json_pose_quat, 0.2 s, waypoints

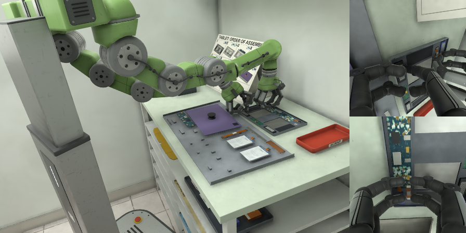R 671 -339 13, 0 0 -100, -92 38 0, 8, tips 18 -12 130, 18 11 131, -18 12 131, -18 -12 131. L 586 -280 18, 38 -37 -85, 73 -44 52, 0, tips 0 1 147, 18 -11 108, -18 -11 108, -18 11 109. Base. Camera -306 -848 540, 58 68 -45, 72 -68 -12
{"right": {"position": [0.671, -0.339, 0.013], "rotation": [0.000, 0.555, -0.832, 0.003], "gripper": 0.008, "thumb": [0.018, -0.012, 0.130], "index": [0.018, 0.011, 0.131], "middle": [-0.018, 0.012, 0.131], "ring": [-0.018, -0.012, 0.131]}, "left": {"position": [0.586, -0.280, 0.018], "rotation": [0.265, 0.844, 0.459, 0.079], "gripper": 0.000, "thumb": [0.000, 0.001, 0.147], "index": [0.018, -0.011, 0.108], "middle": [-0.018, -0.011, 0.108], "ring": [-0.018, 0.011, 0.109]}, "base": [0.000, 0.000, 0.000]}

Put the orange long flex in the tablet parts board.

{"right": {"position": [0.669, -0.343, 0.009], "rotation": [0.001, 0.555, -0.832, 0.002], "index": [0.018, 0.012, 0.130], "ring": [-0.018, -0.012, 0.130]}, "left": {"position": [0.585, -0.277, 0.001], "rotation": [0.252, 0.847, 0.462, 0.075], "thumb": [0.003, -0.004, 0.146], "index": [0.018, -0.012, 0.108]}}
